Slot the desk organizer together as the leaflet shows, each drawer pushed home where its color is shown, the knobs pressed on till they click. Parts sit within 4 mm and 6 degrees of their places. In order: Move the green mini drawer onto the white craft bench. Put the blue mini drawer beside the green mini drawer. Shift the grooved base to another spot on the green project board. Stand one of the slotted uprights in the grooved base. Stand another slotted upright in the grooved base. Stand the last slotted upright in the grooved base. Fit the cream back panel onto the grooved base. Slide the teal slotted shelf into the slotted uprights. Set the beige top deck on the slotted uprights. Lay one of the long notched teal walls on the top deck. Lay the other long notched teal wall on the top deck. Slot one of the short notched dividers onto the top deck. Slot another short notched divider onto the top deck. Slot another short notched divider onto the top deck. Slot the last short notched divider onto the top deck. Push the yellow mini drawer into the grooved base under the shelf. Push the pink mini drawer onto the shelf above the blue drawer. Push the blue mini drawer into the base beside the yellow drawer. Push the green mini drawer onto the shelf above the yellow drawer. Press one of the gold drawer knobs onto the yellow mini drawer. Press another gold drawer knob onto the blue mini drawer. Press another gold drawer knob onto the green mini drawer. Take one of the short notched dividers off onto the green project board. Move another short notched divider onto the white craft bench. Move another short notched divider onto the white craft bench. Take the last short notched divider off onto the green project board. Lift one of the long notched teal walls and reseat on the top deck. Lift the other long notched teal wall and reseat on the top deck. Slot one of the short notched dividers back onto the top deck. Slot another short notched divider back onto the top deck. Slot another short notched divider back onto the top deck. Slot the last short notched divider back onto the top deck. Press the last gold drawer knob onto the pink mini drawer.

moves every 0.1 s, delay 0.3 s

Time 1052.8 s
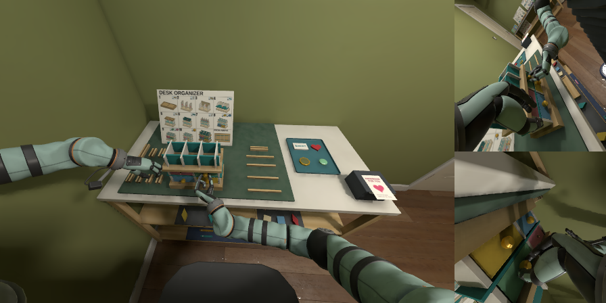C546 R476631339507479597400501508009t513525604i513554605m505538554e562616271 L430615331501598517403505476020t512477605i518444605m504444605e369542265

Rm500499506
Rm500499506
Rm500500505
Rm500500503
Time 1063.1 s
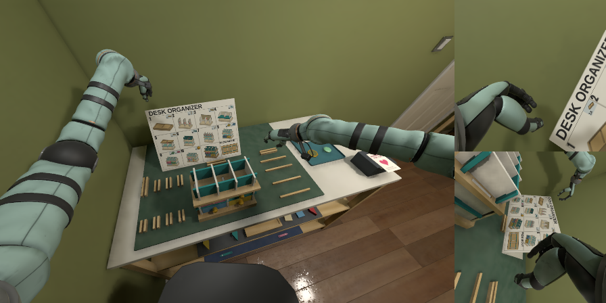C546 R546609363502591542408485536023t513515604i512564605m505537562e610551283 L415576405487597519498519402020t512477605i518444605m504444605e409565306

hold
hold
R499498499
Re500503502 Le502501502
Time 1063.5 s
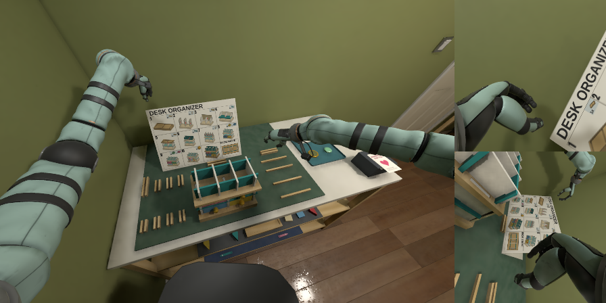C546 R546609363502591542408485537023t513515604i512564605m505537562e611551283 L415576405487597519498519402020t512477605i518444605m504444605e410565306

Re500504501 L500497498e501503503
R500498498e501505501 Le501504504
Re501505501 Le501504504
R500497499e501505502 Le501505504
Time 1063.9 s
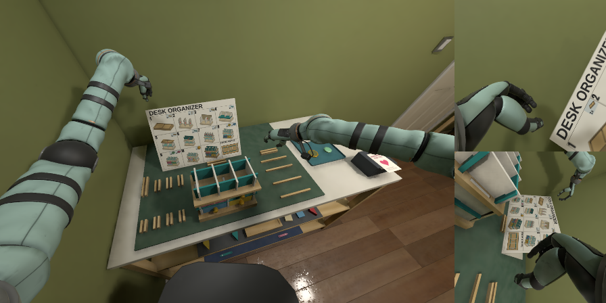C546 R546608363502591542408485537023t513515604i512564605m505537562e611551283 L415576405487597519498519402020t512477605i518444605m504444605e410565306

Re501506502 Le501506505
Re502508502 Le501507506
Re502508502 Le501508506
Re502509502 Le501509507
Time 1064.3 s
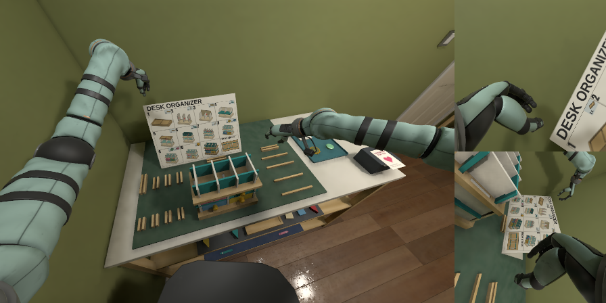C547 R546603361502591542408485537023t513515604i512564605m505537562e612548281 L415571403487597519498519402020t512477605i518444605m504444605e409563305

Re503510502 L500497498e501509508
R500497498e503511502 Le502510508
Re503511502 L500496498e502510508
Re502511503 Le502510509
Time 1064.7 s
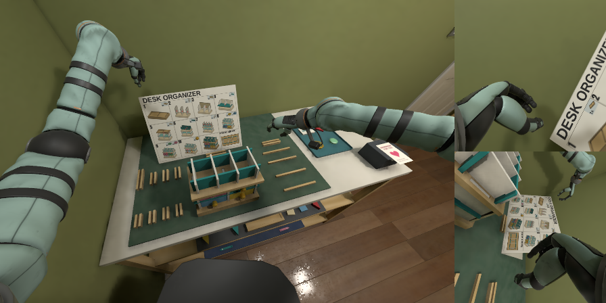C549 R545596358502591542408485536023t513515604i512564605m505537562e613544278 L415564399487597519498519402020t512477605i518444605m504444605e409560304

Re502513503 Le502511509
Re502513503 Le502510509
Re502513503 Le502510509
Re502514504 Le502510510
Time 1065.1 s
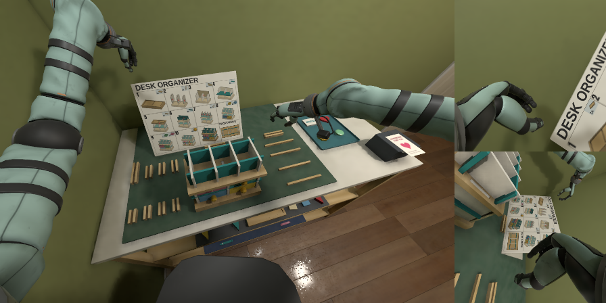C551 R545586353502591542408485536023t513515604i512564605m505537562e614539274 L415553395487597519498519402020t512477605i518444605m504444605e408555303

Re502515504 Le503511511
Re502516504 Le504511511
Re502516505 Le504510511
Re501517505 Le504510511
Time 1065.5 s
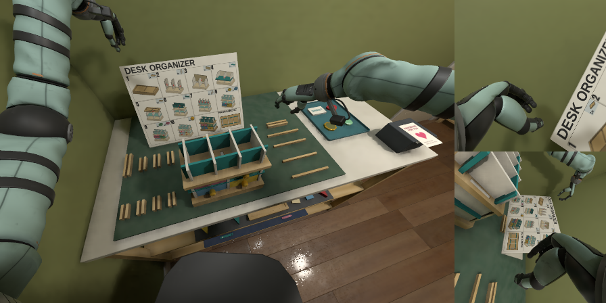C553 R545575348502591542408485536023t513515604i512564605m505537562e615533269 L414542389487597519498519402020t512477605i518444605m504444605e408549301

Re501518506 Le505510511
Re501518506 Le505509511
Re501519507 Le505509511
Re500521508 Le506510511
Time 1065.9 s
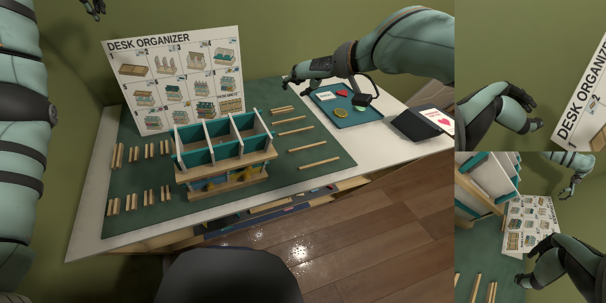C557 R544562341502591542408485536023t513515604i512564605m505537562e616527263 L414530382487597519498519402020t512477605i518444605m504444605e409542298

Re500521508 Le506509511
Re500521509 Le507508511
Re499522510 Le507508510
R500499499e499521510 L500499498e507507509
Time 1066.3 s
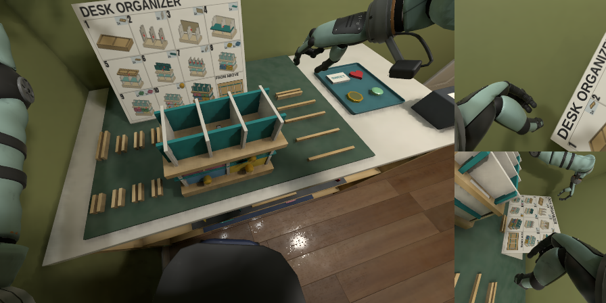C560 R544548333502591542408485536023t513515604i512564605m505537562e617521258 L413516374487597519498519402020t512477605i518444605m504444605e410532295

Re499518510 Le507506508
Re498516509 Le506505506
Re498515509
R499500499e498514509 L500501498e505505505
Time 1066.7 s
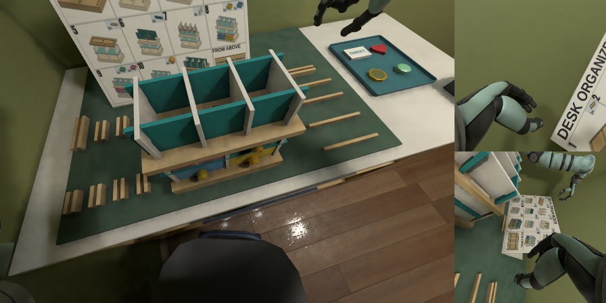C565 R543534325502591542408485536023t513515604i512564605m505537562e617516252 L412501365487597519499519402020t512477605i518444605m504444605e412521291

Re498511508 Le505504504
R500501499e498511508
Re499509507
Re498508506 L500501499e502504503
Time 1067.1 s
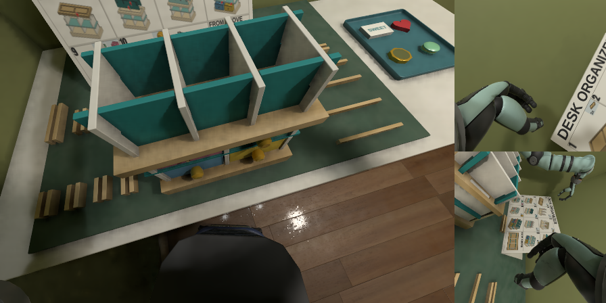C567 R543523319502591542408485536023t513515604i512564605m505537562e616511250 L412490359487597519499519402020t512477605i518444605m504444605e414512287

hold
hold
hold
hold
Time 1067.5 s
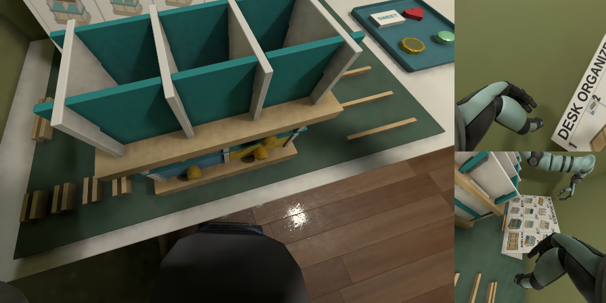C569 R542518317502590543408485535023t513515604i512564605m505537562e616510249 L412486357487597519499519402020t512477605i518444605m504444605e415508285

hold
hold
hold
R500501500 L500502499
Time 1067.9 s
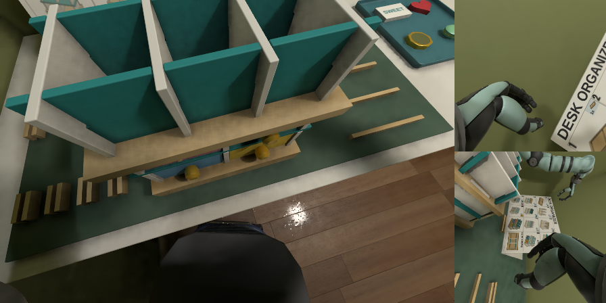C569 R542517316502591542408485535023t513515604i512564605m505537562e615509248 L411485356487597519499519402020t512477605i518444605m504444605e415507285

Re500498502 Le499503501
R499500499e500492499
Re500487495 Le495498497
R500500498e500488496 L500502498e495499497
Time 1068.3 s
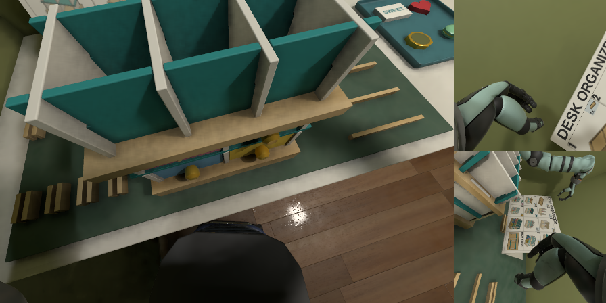C569 R542518316502591542408485535023t513515604i512564605m505537562e615509248 L411485356487597519499519402020t512477605i518444605m504444605e415507285

R500499500e499490498 L500500499e497497497
R500499500e499493500 L501499499e499497498
hold
hold
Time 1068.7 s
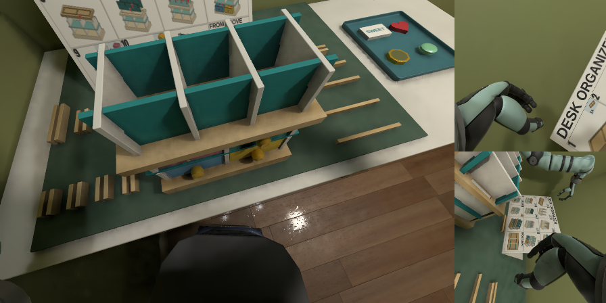C567 R543526321502590543408485536023t513515604i512564605m505537562e616513251 L412494361487597519499519402020t512477605i518444605m504444605e414515289

hold
hold
hold
Li500499500m500501500
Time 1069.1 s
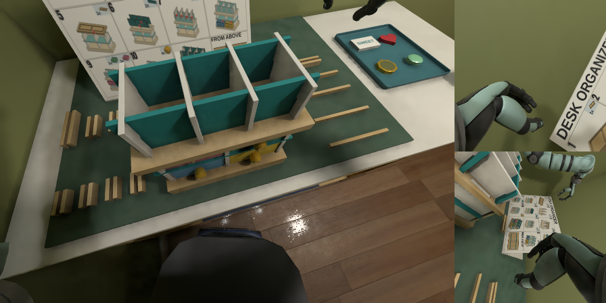C565 R543531323502591542408485536023t513515604i512564605m505537562e616515252 L412498364487597519499519402020t512477605i518444605m504444605e413519290

Lt500507501i499491502m500507495
Lt500518502i497479502m501517482
Lt500528500i496472499m501518468
Lt501527497i496477496m503511466
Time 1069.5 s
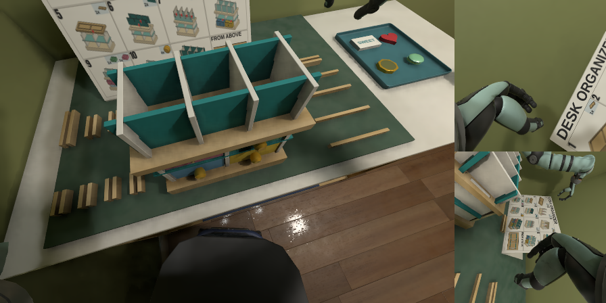C566 R543530323502591542408485536023t513515604i512564605m505537562e616515252 L412498363487597519499519402020t512477605i518444605m504444605e413518290

Lm501503479
Lm500500489
L500499498t500503499
hold
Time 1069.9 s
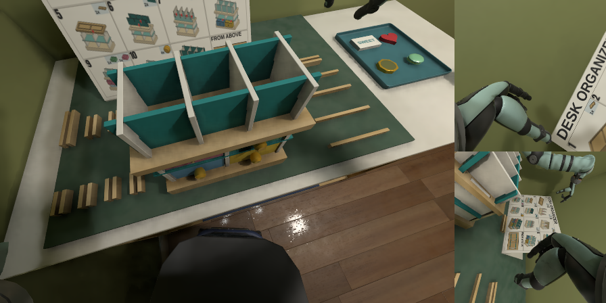C566 R543530323502591542408485536023t513515604i512564605m505537562e616515252 L412498363487597519499519402050t512502605i514417606m505464574e413518290

hold
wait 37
L498499498t500495502i500504502
L495500498t500492501i500508502
L494500497499500500500t500493502i500509502
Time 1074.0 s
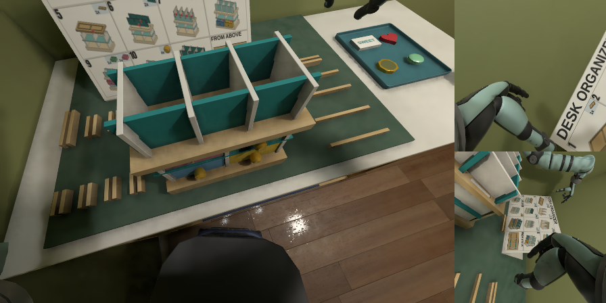C566 R543530323502591542408485536023t513515604i512564605m505537562e616515252 L412498363487597519499519402060t513511603i513411603m505464563e413518290

L493500497499500501500t500491502i500511502m500500498
L491501498499500501500t500496500i500503500m500499500
L488503498499500501500t500495499i500502499
L485505498498501501500t500494499m500500501
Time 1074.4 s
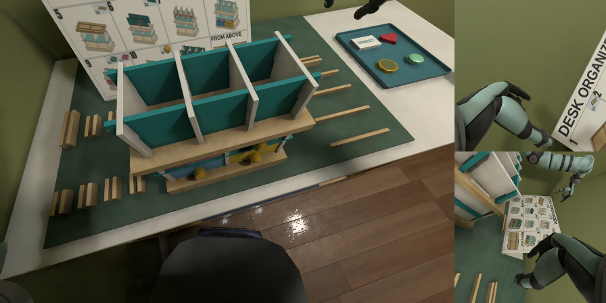C566 R543530323502591542408485536023t513515604i512564605m505537562e616515252 L410498363487597518499518402049t513503605i513420606m505464563e412518290

L482508498497502501500t500492499i500504499
L481512498497503501500t500497500i500505500
L480516498496504501500t500495500i500508500
L480521499495507501500
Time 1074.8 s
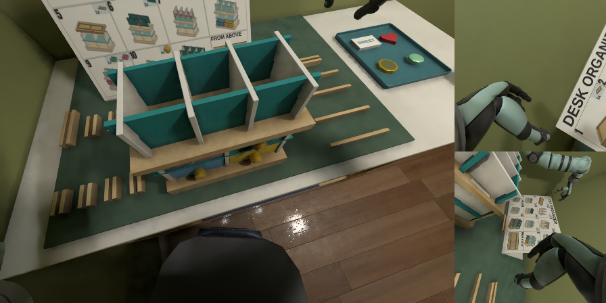C566 R543530323502591542408485536023t513515604i512564605m505537562e616515252 L404500363485598515497515401040t513496605i513424605m505463563e410518289

L481526499495509501500t500492500i500505500
L484531500495511501500t500498500i500505500
L489534502495513500500t500497500
L494535503495515499500t500501500i500501500
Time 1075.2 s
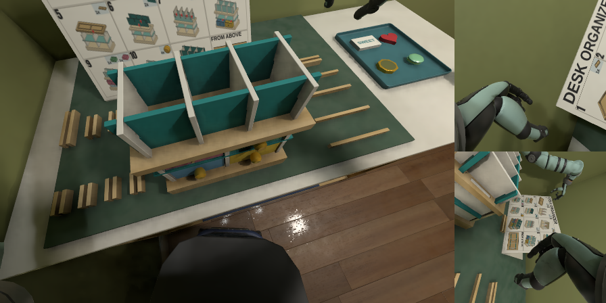C566 R543530323502591542408485536023t513515604i512564605m505537562e616515252 L395509364485598510488508401030t513490605i513432605m505463563e406520288

L498536503495516499500t500495499i500505499m500500499
L502537502496516499500t500499500i500501500m499500500
L504537501497516499500t500497500i500503500
L506534502498516499500t499500500i500499500
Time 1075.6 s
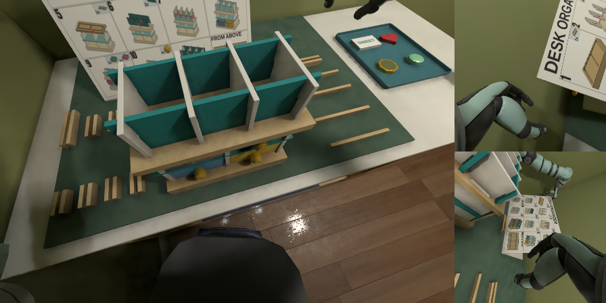C566 R543530323502591542408485536023t513515604i512564605m505537562e617515252 L391525365486599506468501405025t513487605i513435605m505463563e403527287

L507531503498516499500
L508528502499515498500i499499500
L509525501500513498500
L509521502501511499500
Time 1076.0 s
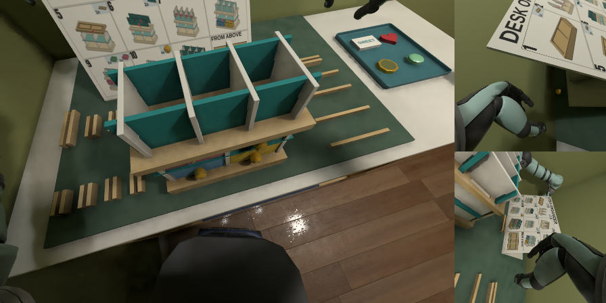C566 R543530323502591542408485536023t513515604i512564605m505537562e617515252 L393541367489599504445497416022t513485604i513438605m505464562e402534288

L509517502502510499500
L508513501502508499500
L507511500501506499500
L506508500501505499500
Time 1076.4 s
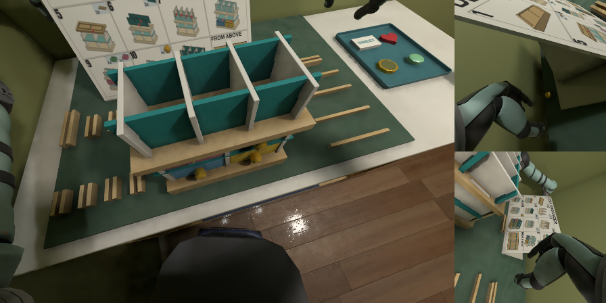C566 R543530323502591542408485536023t513515604i512564605m505537562e617515252 L396552369492599506430499428022t512485604i513437605m505463563e403538289

L505505500502504499500
L505503499502503500500
L504502498501502500500
L502501498
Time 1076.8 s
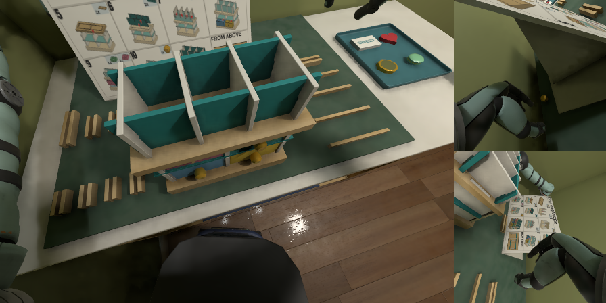C566 R543530323502591542408485536023t513515604i512564605m505537562e617515252 L399558371494599509424501435022t512485604i513437605m505463563e404540289

L501499498500501500500
hold
hold
hold
